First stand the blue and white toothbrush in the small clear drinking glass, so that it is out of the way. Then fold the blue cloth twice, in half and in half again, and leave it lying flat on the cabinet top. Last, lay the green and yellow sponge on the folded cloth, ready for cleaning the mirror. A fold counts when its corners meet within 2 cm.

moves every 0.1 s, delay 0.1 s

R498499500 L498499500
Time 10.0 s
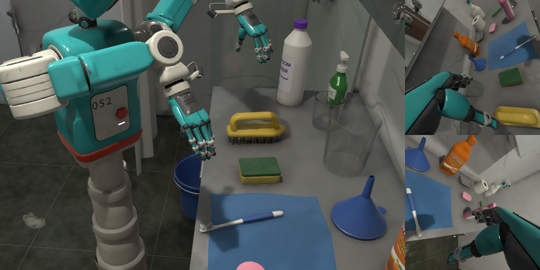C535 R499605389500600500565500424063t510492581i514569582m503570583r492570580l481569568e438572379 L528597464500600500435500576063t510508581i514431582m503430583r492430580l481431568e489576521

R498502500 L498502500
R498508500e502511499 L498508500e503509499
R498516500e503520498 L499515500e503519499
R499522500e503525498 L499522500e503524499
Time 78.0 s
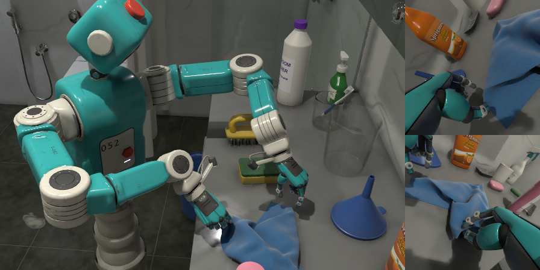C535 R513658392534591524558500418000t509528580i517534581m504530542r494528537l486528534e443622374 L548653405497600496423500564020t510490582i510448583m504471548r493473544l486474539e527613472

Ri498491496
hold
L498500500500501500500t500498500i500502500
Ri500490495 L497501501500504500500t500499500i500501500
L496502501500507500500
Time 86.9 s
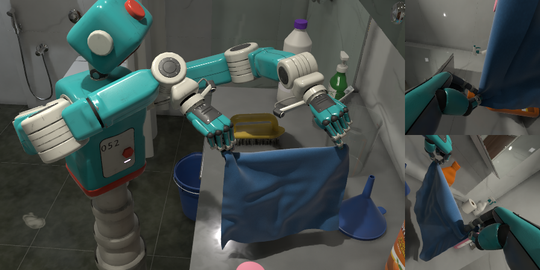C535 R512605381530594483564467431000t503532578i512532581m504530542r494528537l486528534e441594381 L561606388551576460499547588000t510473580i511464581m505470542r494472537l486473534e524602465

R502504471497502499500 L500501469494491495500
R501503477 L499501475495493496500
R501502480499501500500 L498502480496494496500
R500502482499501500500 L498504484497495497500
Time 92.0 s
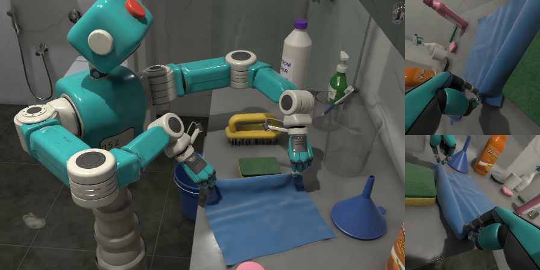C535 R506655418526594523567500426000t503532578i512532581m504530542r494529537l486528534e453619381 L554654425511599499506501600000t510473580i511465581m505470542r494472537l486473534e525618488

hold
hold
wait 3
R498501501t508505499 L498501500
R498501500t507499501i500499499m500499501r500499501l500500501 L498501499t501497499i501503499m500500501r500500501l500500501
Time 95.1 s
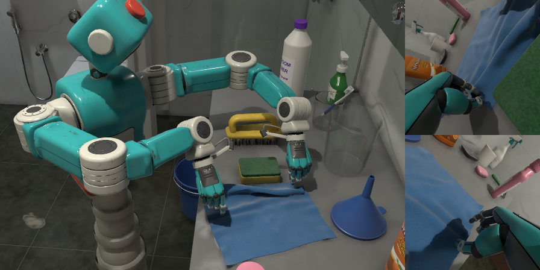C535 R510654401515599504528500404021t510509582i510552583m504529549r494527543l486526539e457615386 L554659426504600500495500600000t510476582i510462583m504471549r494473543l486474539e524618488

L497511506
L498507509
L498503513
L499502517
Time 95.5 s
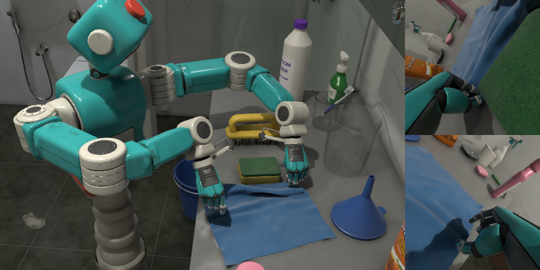C535 R510654401515599504528500404021t510509582i510552583m504529549r494527543l486526539e457615386 L553662429504600499496501600000t510475582i510462583m504471549r494473543l486474539e524620490

L500501519t500502500i500500499
L500499517
L499488508t500503500
L499477496501499500500t500509500i499494500
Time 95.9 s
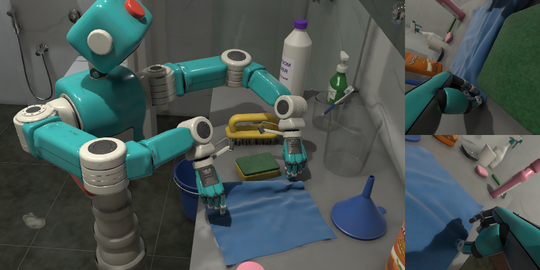C535 R510655401515599504528500404021t510509582i510552583m504529549r494527543l486526539e457615386 L554662436503600500496500600000t510475582i511462582m504471549r494473543l486474539e522620495

L499477482501495498500t500515500i499486500
L499485472501491495500t500512500
L501494465501487493500i500491500
Re501501500 L503499462501485493500e510491468
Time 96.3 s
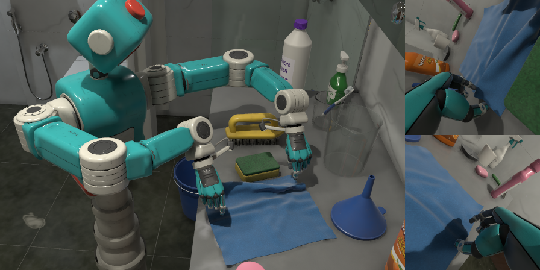C535 R510654401515599504528500404021t510509582i510552583m504529549r494527543l486526539e457615386 L555654427508600502487499599018t510489582i510450582m504471549r494473543l486474539e523618491

L503501468501488494500
L502499479500492495500
L500499490
hold
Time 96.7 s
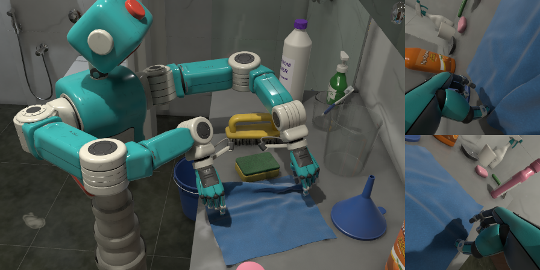C535 R510655401515599504527500404021t510509582i510552583m504529549r494527543l486526539e457615386 L557655415515599505472500596021t510490582i510448582m504471549r494473543l486474539e526615481

hold
hold
R499505498500499500500 L502505495501498500500
R500511496500498500500 L506510490501497500500
R501513495e500513499 L505511492500498499500
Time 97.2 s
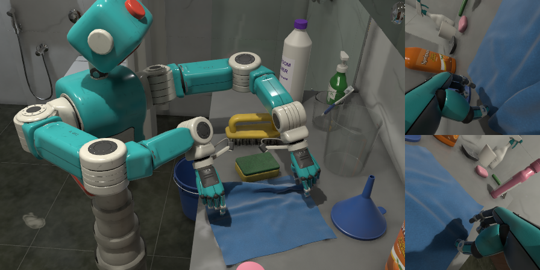C535 R510655401515599504528500404021t510509582i510552583m504529549r494527543l486526539e457616386 L557656414515599505470500596021t510490582i510448582m504471549r494473543l486474539e527615479

R500511497500499500500e501514500 L501509497
R499508501e501513501 L498508502
R498506503e502510502 L497506504500500500500
R498504503 L496504507
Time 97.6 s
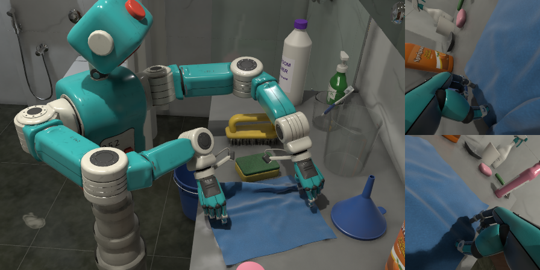C535 R511660400514599505530500404021t510509582i510552583m504529549r494527543l486526539e457621385 L559660412516599505469500595021t510490582i510448582m504471549r494473543l486474539e527617476

R497503503 L496502508
R497504502 L496503507
R497505501 L496504504
L497503502
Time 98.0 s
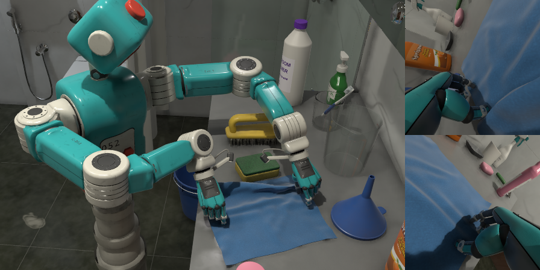C535 R510662401514599504530500405021t510509582i510552583m504529549r494527543l486526539e457622386 L559662415515599505469500595021t510490582i510448582m504471549r494473543l486474539e527618479

hold
Rt499500500
Ri499499500
Rt499504500i500495500 Lt501497500i500505500
Rt499506499i500494499 Lt501494500i501506500m500500499
Rt500512498i501489498m500500498r500500498l500500499 L498501500t501488498i501511499m500500498r500500499l501500499
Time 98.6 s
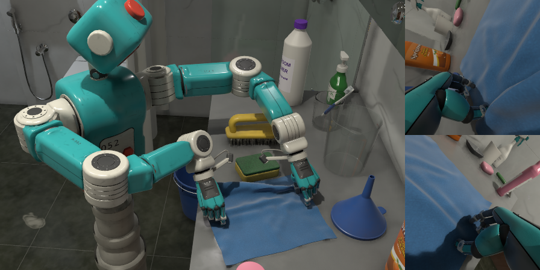C535 R510663401515599504530500404021t511510582i510552583m504529549r494527543l486526539e457623386 L558663415515599505469500595020t509489582i510448582m504471549r494473543l486474539e527618479

Rt500516497i501485497l501500498 Lt502484496i502514497r500500498l501500498
Ri501488497m500500498 Lt502486496i502513496m500500498
Rt500510498i501491498m500500498r500500498 Lt501490497i501510497m500500498r500500498
Rt500507498i501493498m500500498l500500498 Lt500494499r500500498l500500498
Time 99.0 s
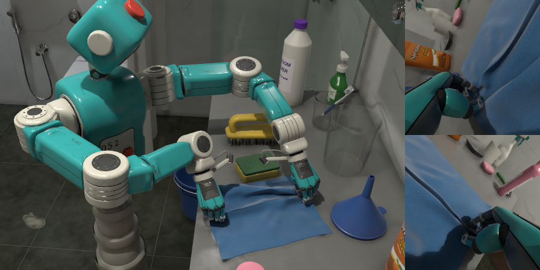C535 R510663401514599505530500404000t511524580i511538581m504529547r494527542l486526538e457623386 L558663415515599505469500595000t511475579i512462580m504471547r494473542l486474537e527618479

Rm500500498r500500498 Lm500500498
Rt500506498i501493498m500500498 Lt501494499i501506499r500500498
Rt500507498m500500498r500500498l500500498 Lt501494498m500500498l500500499
Ri501493497m500500498 Lt501493498i501507498r500500498
Rt500508498i501492497l500501499 Li501508497m500500498l500499499
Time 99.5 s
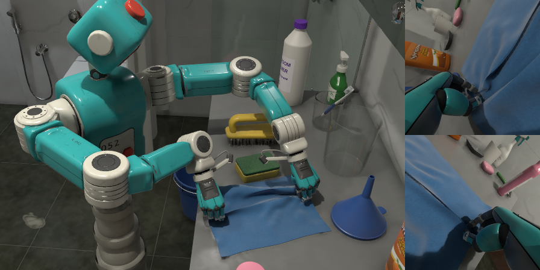C535 R510663401514599505530500404000t511526580i511536581m504529543r494527539l486526535e457623386 L558663415515599505469500595000t511473580i511463581m504471544r494473539l486474535e527618479

Rm500501499r499501499 Lt501492497
Rt501508497m500501499 Lr499499499
Rt501509497i502491497 Lm500499499l500499499
Rr500501499l500501499
Lt500492497r500499500
Ri501489495 Li501509497
Rt500509496
Lt501491497
hold
R499497498 L499496500499500500500t501490496i502509496
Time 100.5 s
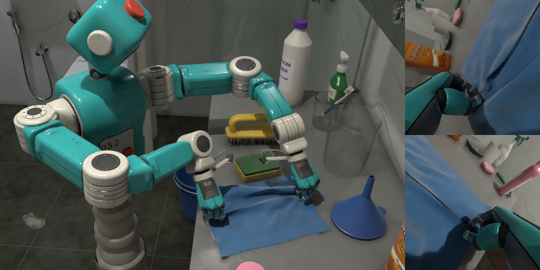C535 R510663401515599505530500404000t511527580i512537582m504530542r493528537l486528533e457623386 L558663415515599505469500595000t510473581i511463581m504470541r493472537l486472534e527618479

R499488495499500499500 L500488497498501499500
R499479487495501497500 L501481489495501498500i502510496
R500474478491502495500 L503478477491502496500e500494484
R501472472489502494500 L505476468489502495500e502494476
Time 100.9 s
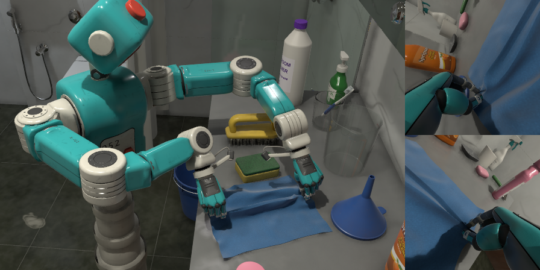C535 R511657397517599500529495404000t511527580i512537582m504530542r493528537l486528533e456620385 L559658412517599500470505595000t511473581i512463582m504470541r493472537l486472534e527617478

R502471471488502494500 L506474465488502495500e501496474
R503472471488502494500 L505472465488502495500t500490496e499496474
R505472471488502494500 L504470466487502494500
R504473471488502494500 L503470466487502494500
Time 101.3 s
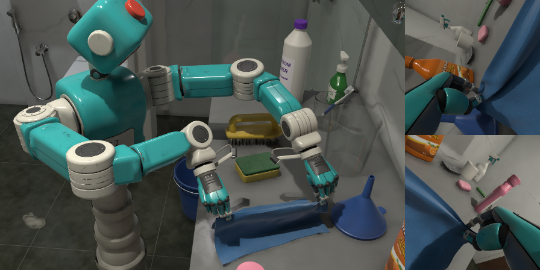C535 R513645384525595483525476406000t511527580i512537582m504530542r493528537l486528533e453613382 L563647396524596483474523594000t512473581i513463582m504470541r493472537l486472534e527615469

R504474471487502494500 L504472466488502494500
R504475471487502494500 L504473466488502494500
R505476471488502494500 L504472464487502494500
R502485484492502496500 L500481478492502496500
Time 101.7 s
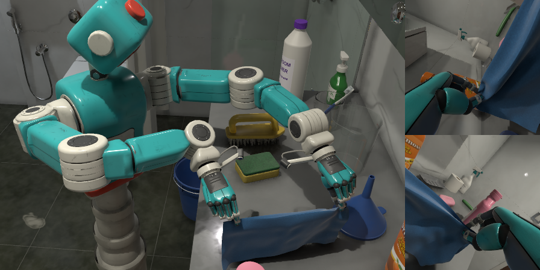C535 R516634371532588465519458411000t511527580i512537582m504530542r493528537l486528533e451609381 L566634381531588465480542588000t512473581i513463582m504470541r493472537l486472534e525614457

R496499507500501498500 L494497505500501499500
R493509526506500500500 L491509528506500500500i500511495
R491513534509500501500 L490514539508500501500
R491517535509500502500 L490518539509500502500e505498533
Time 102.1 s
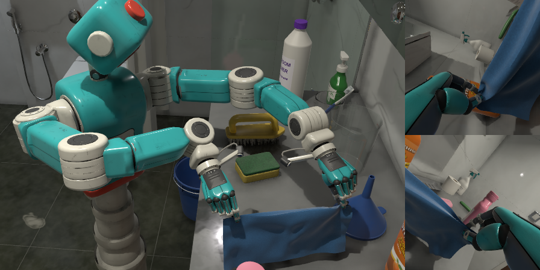C535 R515634375534588466517459411000t511527580i512537582m504530542r493528537l486528533e451608382 L565634384532588466482541589000t511473581i511463582m504470541r493472537l486472534e525614457

R491521534509500502500 L490521535509500502500t501490496
R491525531507500501500e509507507 L490524531508500502500
R492527528506500501500 L491527528506500501500
R493528527505500501500 L492529527505500501500
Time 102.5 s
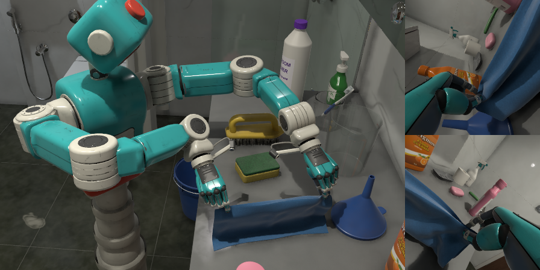C535 R512644389532592476518469407000t510527580i512537582m504530542r493528537l486528533e454611384 L562644398530592476481531593000t510473581i511463582m504470541r493472537l486472534e527614471

R493529526505500501500e510522508 L493530526505500501500
R494526522504500501500e508522507 L493527522504500501500
R495522518503500501500e506519506 L493523518503500501500
R495518514e505516506 L494518515
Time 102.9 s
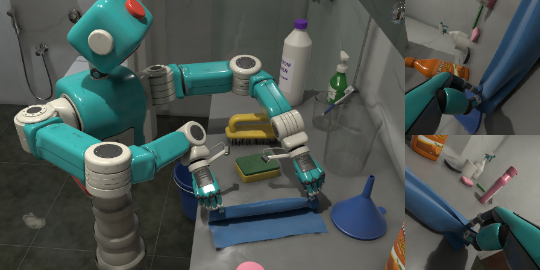C535 R510656399530594482518476405000t510527580i512536582m504530542r493528537l486528533e458618387 L560656409528594482480525595000t510473581i511463582m504470541r493472537l486472534e526618480

R496514512501500500500e504516506 L495514513501500500500
R497509508e502512504 L496509510
R497504504
hold
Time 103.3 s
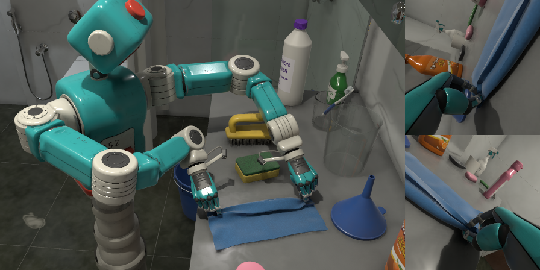C535 R509661403530594483518477404000t510527580i512536582m504530542r493528537l486528533e459624389 L559661414528594483480523595000t510473581i511463582m504470541r493472537l486472534e526620484

hold
hold
hold
R499491494499500500500 L498490495499500499500
R501482488497500499500 L499480488497500499500
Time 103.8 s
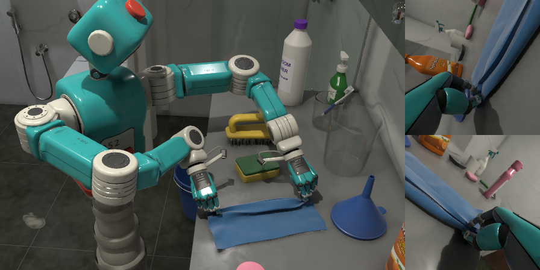C535 R509661403530594483518477404000t510527580i512536582m504530542r493528537l486528533e460625389 L559661413528594483480523595000t510473581i511463582m504470541r493472537l486472534e526620484

R502475482496500499500 L500474483496500499500
R503471480495500499500 L501472481495500499500
R503470479495500499500 L501470480495500499500
R502472479495500499500 L501470479495500499500
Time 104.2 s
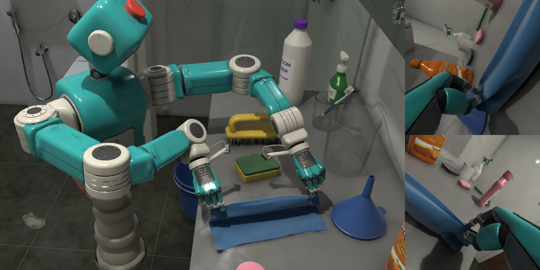C535 R511650395531592477518471406000t510527580i512536582m504530542r493528537l486528533e457618386 L560650406529593477481529594000t510473581i511463582m504470541r493472537l486472534e526618481

R502473477495500499500e492479495 L501472477495499499500
R503474476495500499500 L501475475495499499500
R504477474494500498500 L502477474495500498500
R505479471494500498500 L502479473494500498500
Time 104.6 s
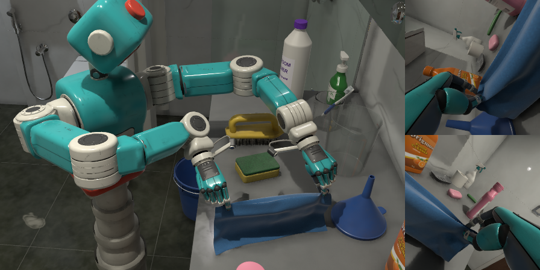C535 R513639385532590471518464408000t510527580i512536582m504530542r493528537l486528533e454610384 L562639395531591471480536591000t510473581i511463582m504470541r493472537l486472534e527614473

R505481470494500499500 L502481473494500499500
R505481471494500499500 L502482473494500499500
R505482472494500499500 L503482472494500498500
R505483474495500498500 L502483473494500498500
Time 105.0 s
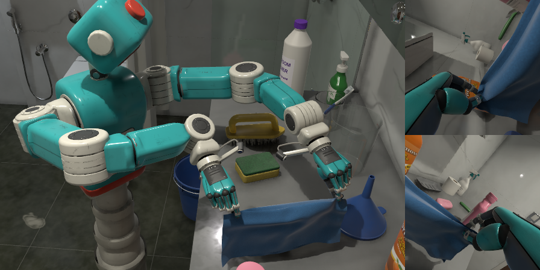C535 R516631372534587463517456412000t510527580i512536582m504530542r493528537l486528533e451606382 L564631383532587463481544588000t510473581i511463582m504470541r493472537l486472534e526613461

R503487479496500499500 L500487479496500499500
R501491486497500499500 L499491486497500499500
R499495493 L499495494
hold
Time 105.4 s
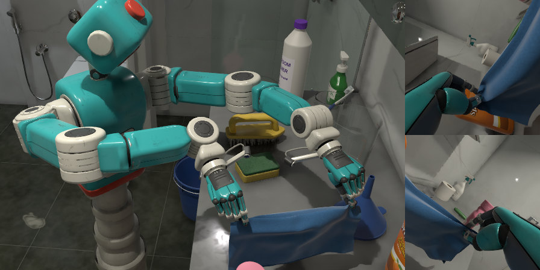C535 R518627364535584459517451414000t510527580i512536582m504530542r493528537l486528533e450605382 L566626374533585458482549585000t510473581i511463582m504470541r493472537l486472534e523613450

hold
hold
hold
L495499501
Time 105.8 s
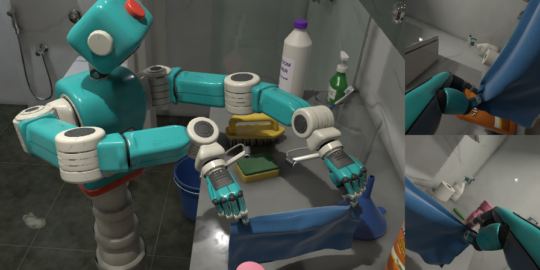C535 R518626364535584459517451414000t510527580i512536582m504530542r493528537l486528533e450605382 L566626374534584458482549585000t510473581i511463582m504470541r493472537l486472534e522613448

L494500502
L494500503
hold
hold
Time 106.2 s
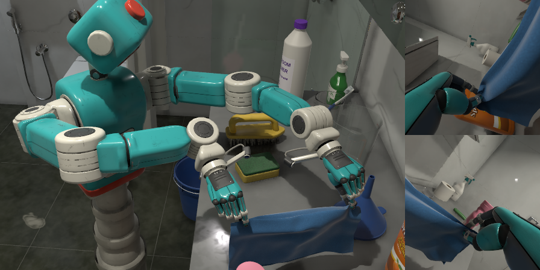C535 R518627364535584459517451414000t510527580i512536582m504530542r493528537l486528533e450605382 L566626375533584458482549585000t510473581i511463582m504470541r493472537l486472534e523613449

hold
hold
hold
hold
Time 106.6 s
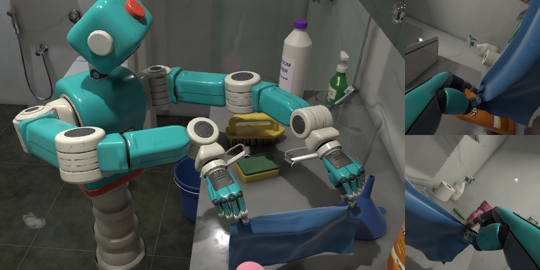C535 R518627364535584459517451414000t510527580i512536582m504530542r493528537l486528533e450605382 L566626375534584458482549585000t510473581i511463582m504470541r493472537l486472534e523613449

hold
hold
hold
hold
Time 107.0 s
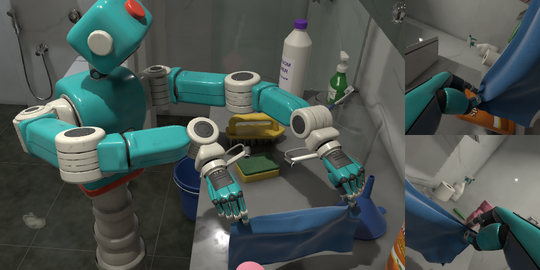C535 R518627364535584459517451414000t510527580i512536582m504530542r493528537l486528533e450605382 L566626375534584458482549585000t510473581i511463582m504470541r493472537l486472534e523613449

hold
hold
hold
hold
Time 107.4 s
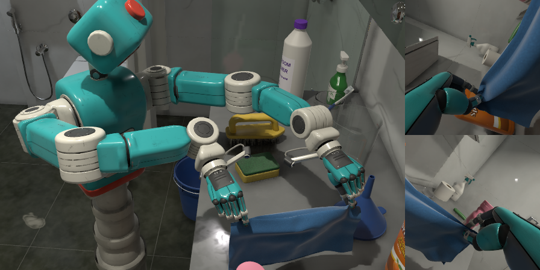C535 R518627364535584459517451414000t510527580i512536582m504530542r493528537l486528533e450605382 L566626375534584458482549585000t510473581i511463582m504470541r493472537l486472534e523613449

hold
hold
R496498511 L493498512e504494513
R495497522 L489497522e508492529
R495496530 L486497529
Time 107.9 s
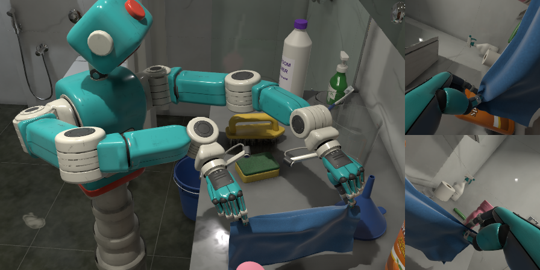C535 R518626365535584459517451414000t510527580i512536582m504530542r493528537l486528533e450605382 L565626376534584458482549585000t510473581i511463582m504470541r493472537l486472534e524612452

R495496531 L486497529
R495497526 L488497524
R495493518 L491492518
R497467509 L494466509
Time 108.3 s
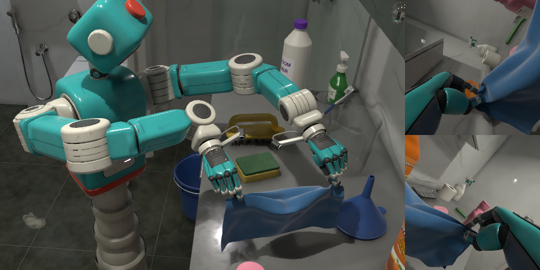C535 R516625377535584459517451414000t510527580i512536582m504530542r493528537l486528533e452603385 L561625387534584458482550585000t510473581i511463582m504470541r493472537l486472534e526609467

R499437503 L497437501
R500422501 L498422498500500500500
R499440501 L497438499
R498498502e500497504 L496497500e498497497
